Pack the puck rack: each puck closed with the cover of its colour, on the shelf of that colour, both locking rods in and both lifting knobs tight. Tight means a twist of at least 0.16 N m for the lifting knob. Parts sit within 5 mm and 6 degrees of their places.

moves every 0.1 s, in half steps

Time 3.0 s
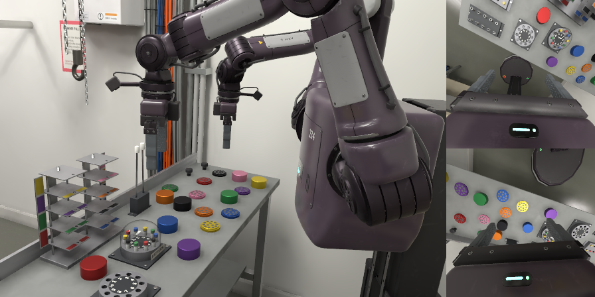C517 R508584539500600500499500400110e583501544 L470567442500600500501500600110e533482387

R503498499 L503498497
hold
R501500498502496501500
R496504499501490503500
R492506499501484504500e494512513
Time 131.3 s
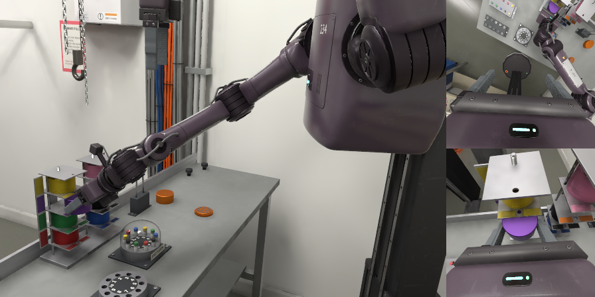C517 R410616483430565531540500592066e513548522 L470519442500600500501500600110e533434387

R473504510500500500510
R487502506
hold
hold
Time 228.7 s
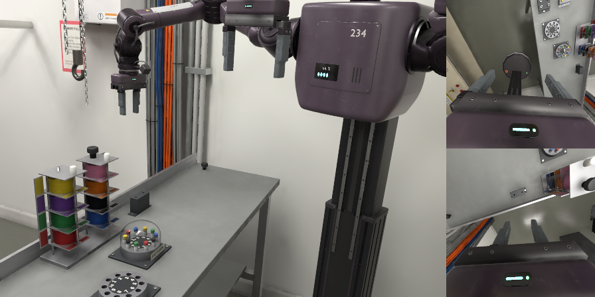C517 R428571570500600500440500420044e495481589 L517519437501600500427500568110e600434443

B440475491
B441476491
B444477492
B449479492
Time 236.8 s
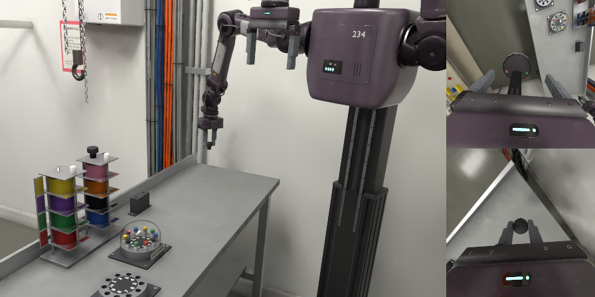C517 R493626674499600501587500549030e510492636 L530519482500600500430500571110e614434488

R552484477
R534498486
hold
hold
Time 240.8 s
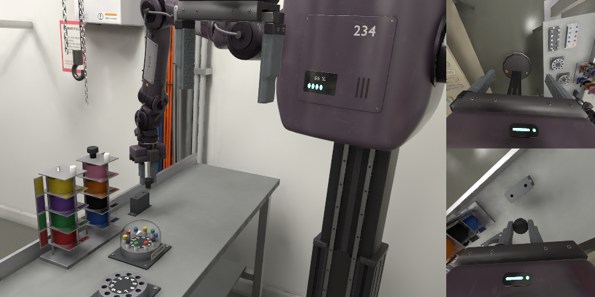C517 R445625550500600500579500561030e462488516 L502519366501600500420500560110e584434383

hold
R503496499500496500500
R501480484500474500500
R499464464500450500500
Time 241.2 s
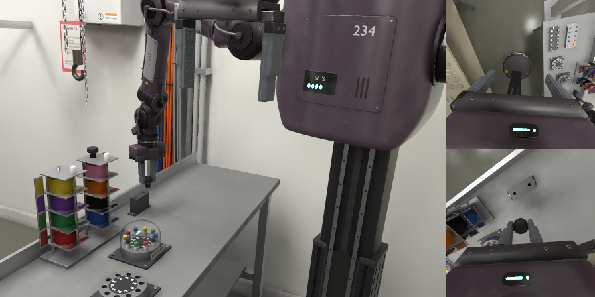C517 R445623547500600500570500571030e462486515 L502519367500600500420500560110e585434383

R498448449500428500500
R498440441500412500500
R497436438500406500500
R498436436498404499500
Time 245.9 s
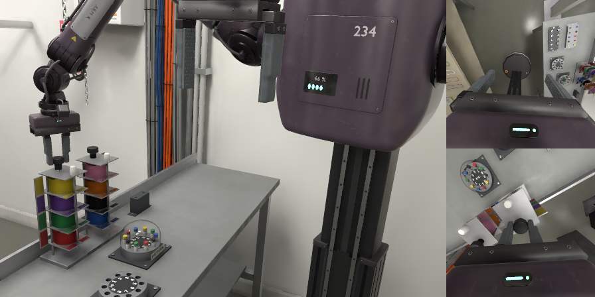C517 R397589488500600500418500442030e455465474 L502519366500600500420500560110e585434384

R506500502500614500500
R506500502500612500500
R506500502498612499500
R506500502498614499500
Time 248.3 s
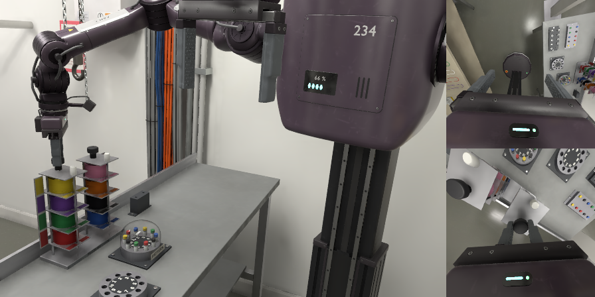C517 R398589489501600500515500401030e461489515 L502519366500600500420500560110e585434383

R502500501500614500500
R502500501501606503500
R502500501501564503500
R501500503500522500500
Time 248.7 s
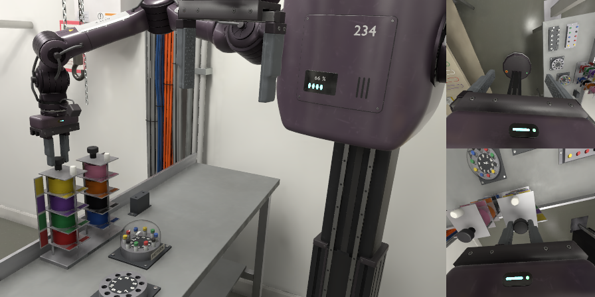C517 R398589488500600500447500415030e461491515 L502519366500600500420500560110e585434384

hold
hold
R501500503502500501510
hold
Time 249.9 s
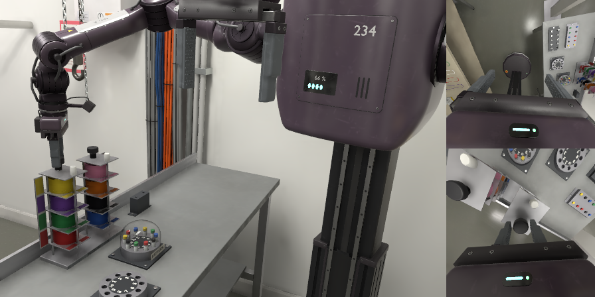C517 R397590489501600500522500402040e460489514 L502519366500600500420500560110e585434384

R504498501500386500500e497486491
R504498499499384502500
R506498500499384502500
R506496500500386500500
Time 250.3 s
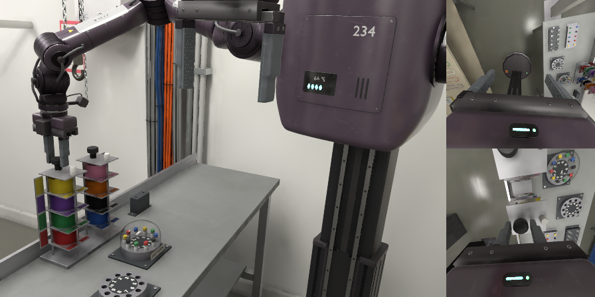C517 R397590489500600500594500465040e460485513 L502519366500600500420500560110e585434384

R506496502500386500500
R504498501500386500500
R502498501499386502500e493474477
R504498501500386500500
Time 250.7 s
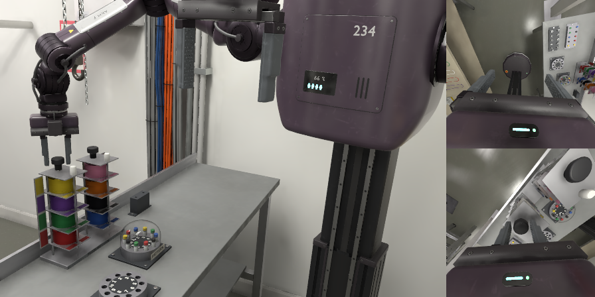C517 R397590489500600500587500549040e459479509 L502519366500600500420500560110e585434384

R506496502500386500500
R506496500499386502500
R504496499499386502500
R504496501500386500500
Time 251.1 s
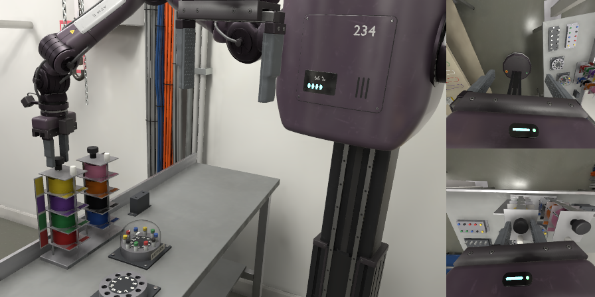C517 R397590489500600500518500598040e459473503 L502519366500600500420500560110e585434384

R504498501500386500500e489478456
R504498501500386500500
R504498501500386500500
R504498501497386501500
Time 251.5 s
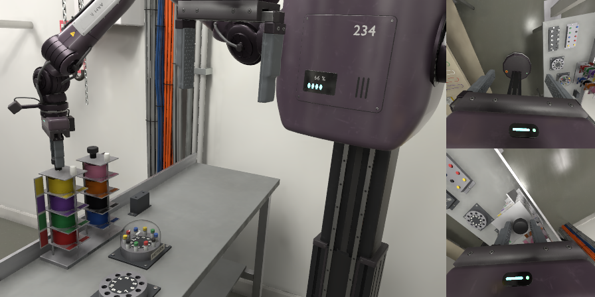C517 R397590489500600500436500577040e457468493 L502519366500600500420500560110e585434384

R504496501498386499500
R504496501500386500500
R504498499499386502500
R504498499500388500500
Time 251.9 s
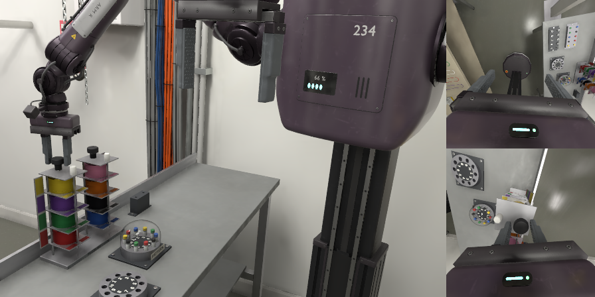C517 R398590489500600500400500500040e456465484 L502519366500600500420500560110e585433384

R502496501500388500500
R501496503500386500500
R504498501500386500500
R504498501498386499500
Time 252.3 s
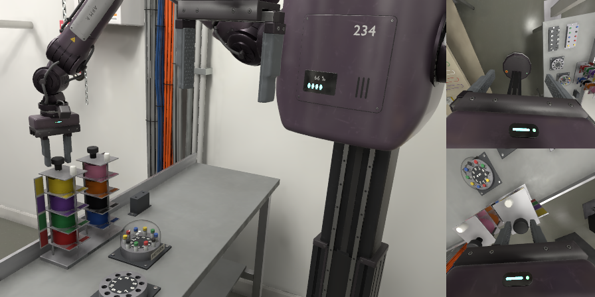C517 R397590489500600500436501423040e454465474 L502519366500600500420500560110e585433384

R504498501498394499484
R504498501500434500500
hold
hold
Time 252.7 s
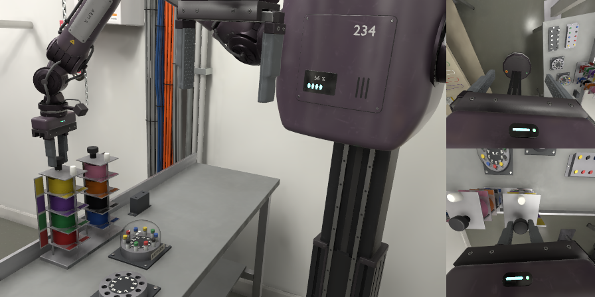C517 R397590489501600500471501404031e453467468 L502519366500600500420500560110e585433384

hold
hold
R504496501499508502492
R504496501499548502500
R504498501500590500500
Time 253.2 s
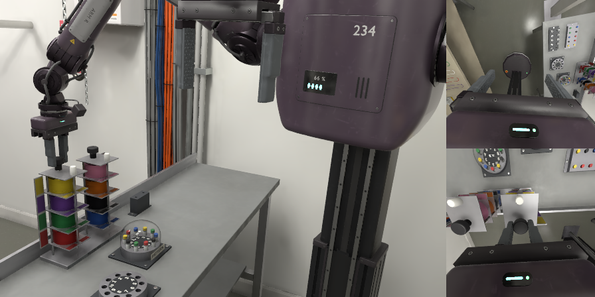C517 R397590489500600500456501410030e454466470 L502519366500600500420500560110e585433384

R504498501500608500500e503498537
R504498501499610502500
R504498501500612500500
R504498501500612500500
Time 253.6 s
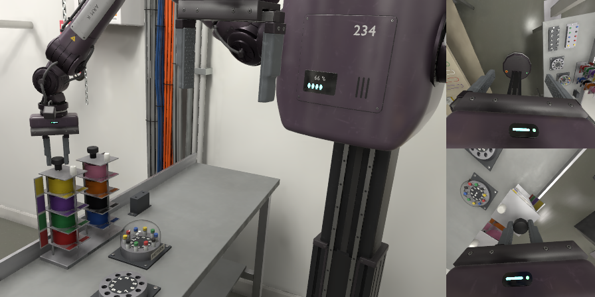C517 R397590489501600500408501462030e455465479 L502519366500600500420500560110e585433384

R504498501499610502500
R504498501500610500500
R504498501500610500500
R504498501499612502500
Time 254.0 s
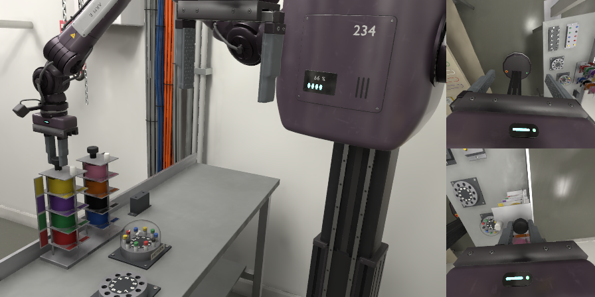C517 R397590489500600500416500554030e457466489 L502519366500600500420500560110e585433384

R504498501500612500500
R504498501500612500500
R504498501500610500500
R504498501500610500500
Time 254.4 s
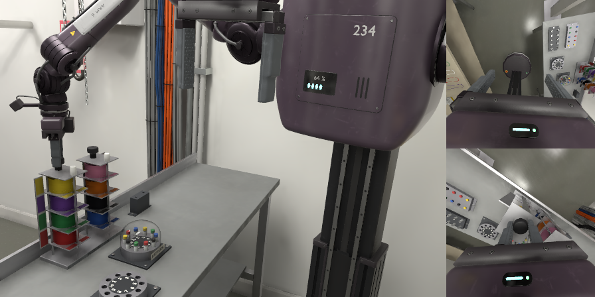C517 R397590489500600499485501599030e458470499 L502519366500600500420500560110e585433384

R504498501500612500500
R504498501500610500500e500530525
R504498501500610500500
R504498501502612501500
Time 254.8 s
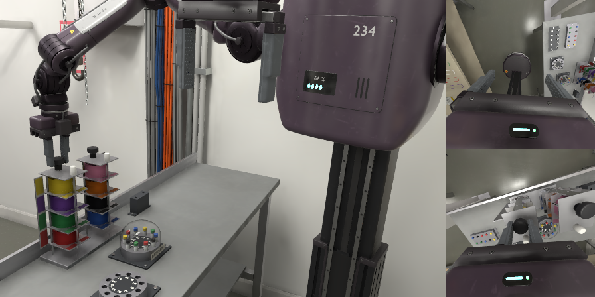C517 R397590489500600500565500576030e459476506 L502519366500600500420500560110e585434384

R504498501500612500500
R504498501500610500500
R504498501500610500500
R504498501500610500500
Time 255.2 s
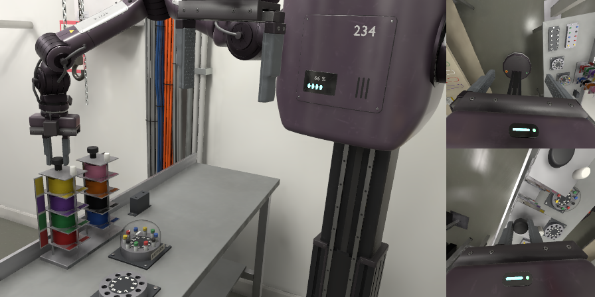C517 R397590489500600500599500512030e460483511 L502519366500600500420500560110e585434384

R504498501500612500500
R504498501500612500500
R504498501500612500500
R504498501500610500500
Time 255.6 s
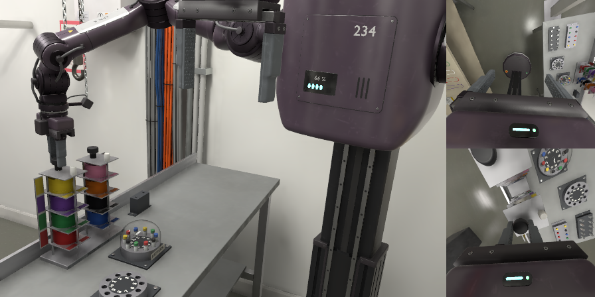C517 R397590489500600501567500426030e460488514 L502519366500600500420500560110e585434384

R504498501500610500500
R504498501500612500500
R504498501499612502500
R504498501499604502500
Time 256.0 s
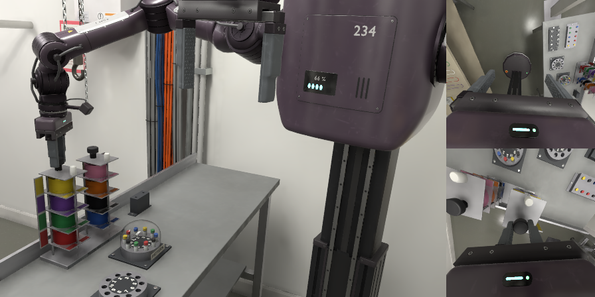C517 R397590489500600500488500401030e461491515 L502519366500600500420500560110e585434384

R504498501500564500500
R504498501500522500500
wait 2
R504498501500500500510
hold
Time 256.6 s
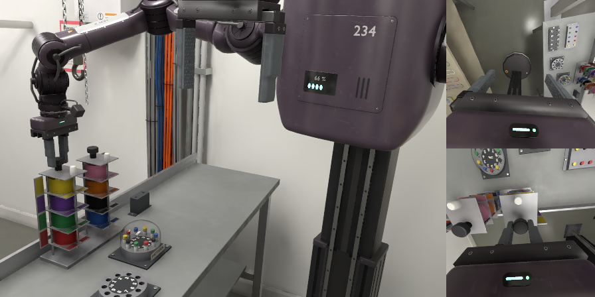C517 R397590489501600500460501408030e461492515 L502519366500600500420500560110e585434384

hold
hold
hold
hold
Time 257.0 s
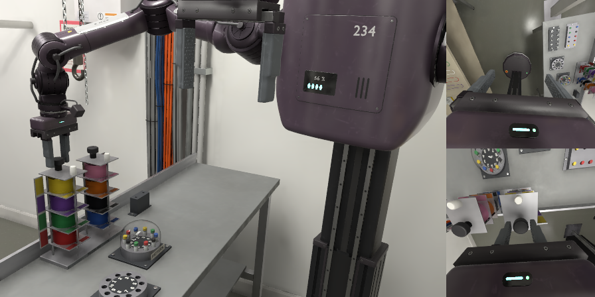C517 R397590489501600500460501408040e461492515 L502519366500600500420500560110e585434384

R504496499499492502500
R504496499499452502500
R506498502500410500500
R504498501500392500500
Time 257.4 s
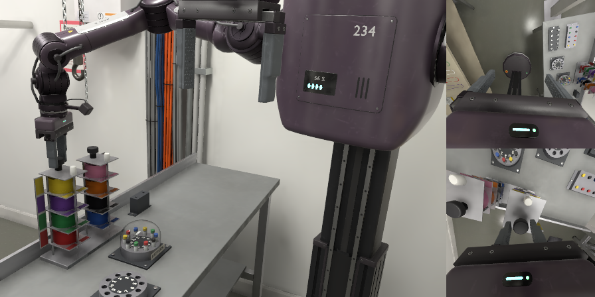C517 R397590489500600500495500400040e461490515 L502519366500600500420500560110e585434384

R504496501500390500500
R504498501500390500500e495488490
R504498501500390500500
R506498500500390500500
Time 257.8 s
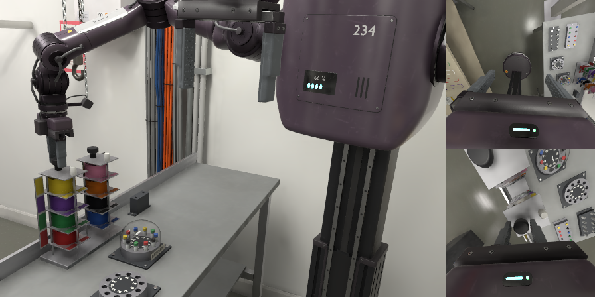C517 R397590489501600500578500438040e460487513 L502519366500600500420500560110e585433384

R504496499499388502500
R504496499499388502500
R504496501500390500500
R506498502500390500500
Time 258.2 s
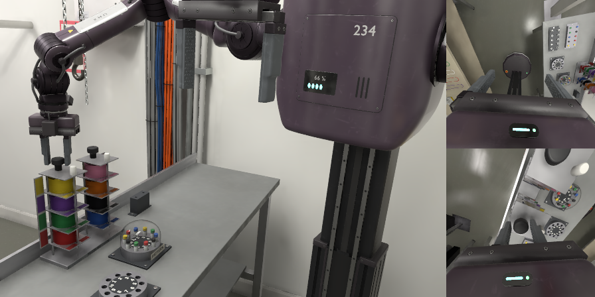C517 R397590489500600500599500517040e460483511 L502519366500600500420500560110e585434384

R504498501500390500500e495474477
R504498499500390500500
R504496499500390500500
R504496501499388502500
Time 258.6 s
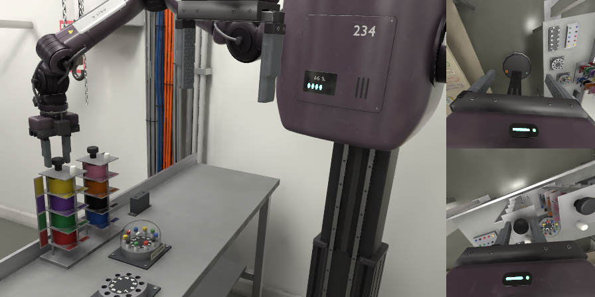C517 R397590489500600500561500579040e459476506 L502519366500600500420500560110e585434384

R506498502499388502500
R506498502500390500500
R504496501500390500500e489478456
R504496501498390499500
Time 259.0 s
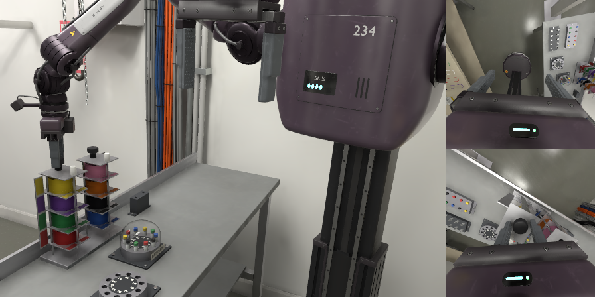C517 R397590489500600500470500595040e458470498 L502519366500600500420500560110e585434384

R504498499500390500500
R504498501499390502500
R504496501500390500500
R504496501500390500500
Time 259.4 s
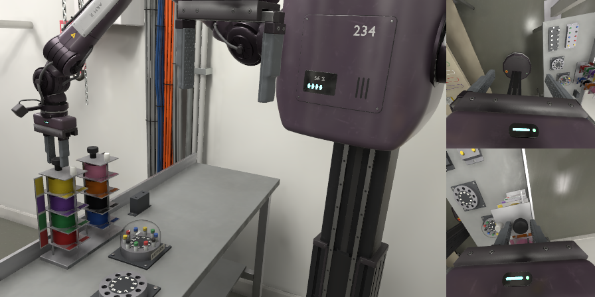C517 R397590489500600500414500550040e457466489 L502519366500600500420500560110e585434384

R504498501500390500500
R504498499498390499500
R504498501498390499500
R502496501500390500500
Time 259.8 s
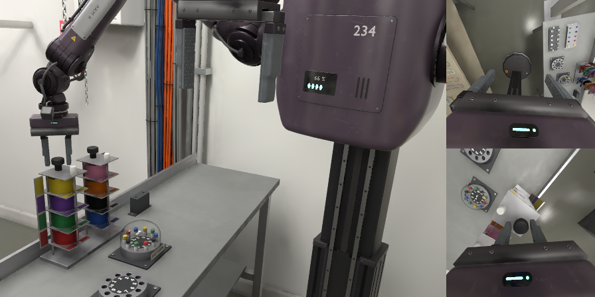C517 R397590489501600500405501468040e455465480 L502519366500600500420500560110e585434384

R502496501499390502500
R504498501499390502500
R504498501500398500484
R504498501500436500500
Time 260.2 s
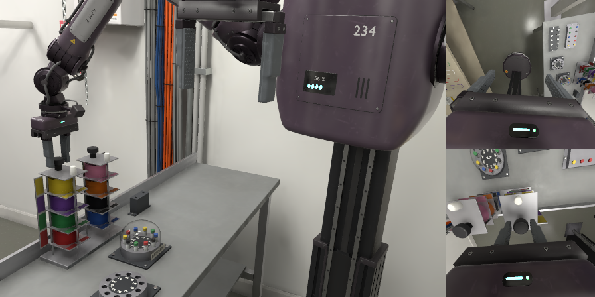C517 R397590489500600500464500407040e453466470 L502519366500600500420500560110e585434384

hold
R504498501
hold
hold
R504498501500508500492
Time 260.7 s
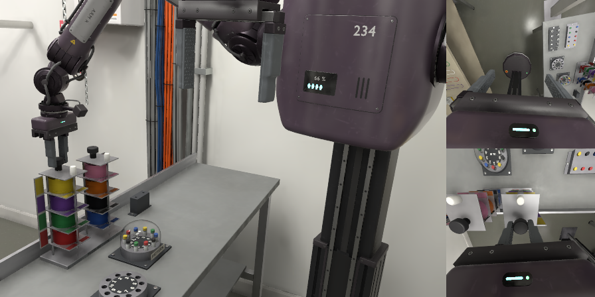C517 R397590489500600500467500405030e453467469 L502519366500600500420500560110e585434384

R504498501500548500500
R504498501500590500500
R504498501500608500500
R504498501500610500500
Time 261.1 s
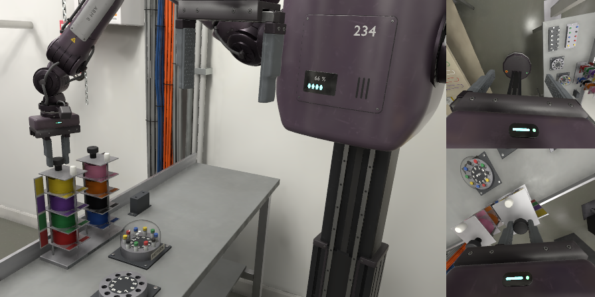C517 R397590489500600500422500438030e454465476 L502519366500600500420500560110e585434384

R504498501500610500500
R504498501500612500500
R504498501500612500500e503510537
R504498501500610500500
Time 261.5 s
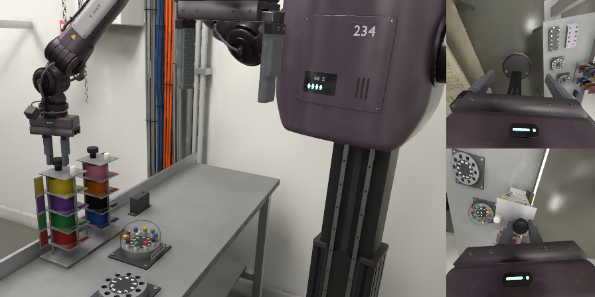C517 R397590489500600500402500518030e456465485 L502519366500600500420500560110e585434384

R504498501500610500500
R504498501500612500500
R504498501500612500500
R504498501500612500500
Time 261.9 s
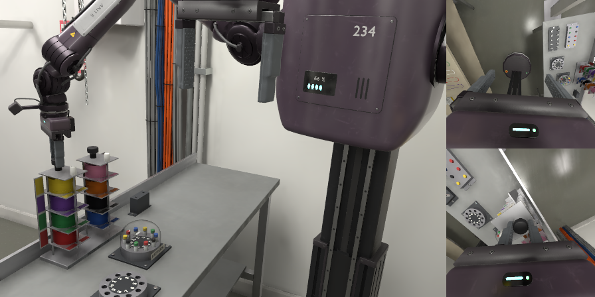C517 R397590489500600500449500586030e457468495 L502519366500600500420500560110e585434384

R504498501500610500500
R504498501500610500500
R504498501500612500500
R504498501499610502500
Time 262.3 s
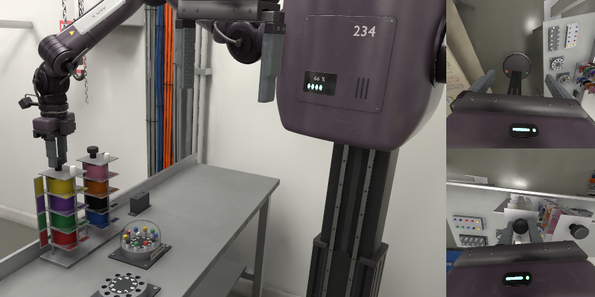C517 R397590489500600500531500595030e459474503 L502519366500600500420500560110e585434384

R504498501500610500500
R504498501500612500500e498532518
R504498501500612500500
R504498501500610500500
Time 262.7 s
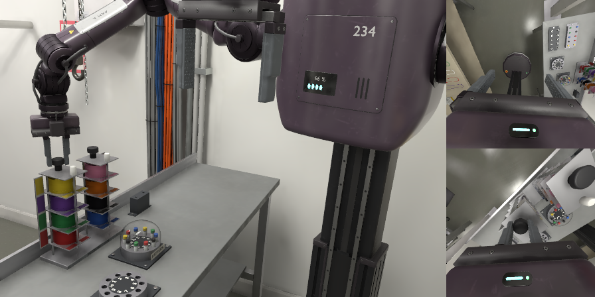C517 R397591489500600500592500539030e459480509 L502519366500600500420500560110e585434384

R504498501500612500500
R504498501500612500500
R504498501500612500500
R504498501500612500500
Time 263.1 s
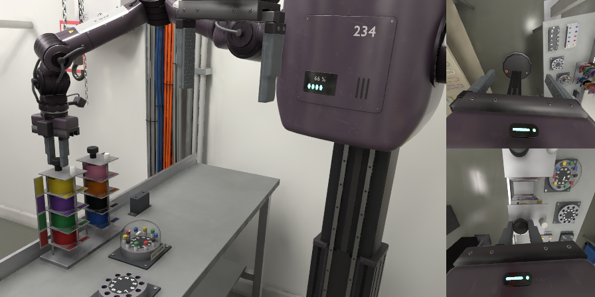C517 R397591489500600500590500456030e460486513 L502519366500600500420500560110e585434384

R504498501500610500500
R504498501500610500500
R504498501500610500500
R504498501500612500500
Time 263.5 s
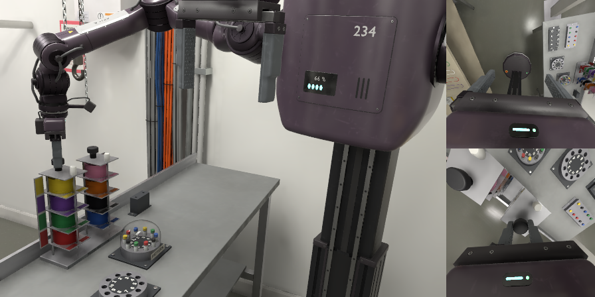C517 R397591489500600500527500404030e461490515 L502519366500600500420500560110e585434384

R504498501500612500500
R504498501500604500500
R504498501500564500500
R504498501500522500500
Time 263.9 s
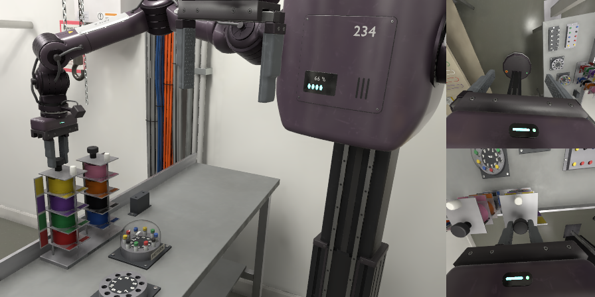C517 R397591489500600500461500408030e461492515 L502519366500600500420500560110e585434384

hold
hold
R504498501500500500510
hold
hold
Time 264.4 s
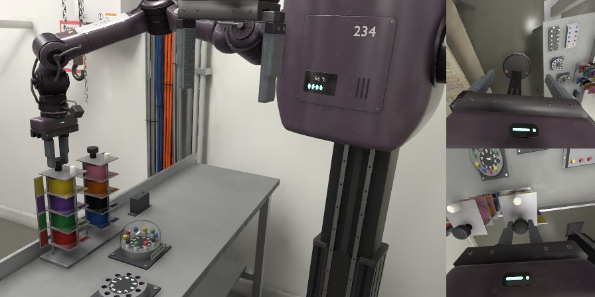C517 R397591489501600500457500410031e461492515 L502519366500600500420500560110e585434384

hold
hold
hold
R506498500500492500500
